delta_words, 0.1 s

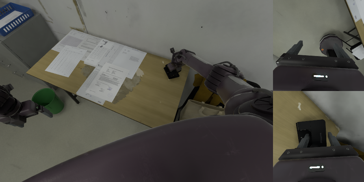R 292 759 627, 24 87 43, 89 -38 26, 66. L -442 566 174, 0 100 0, 93 0 36, 110. Camera 808, 0 87 49, 100 0 0

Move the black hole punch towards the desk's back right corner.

R left 1 up 4 near 2 L right 0 tipaway 0
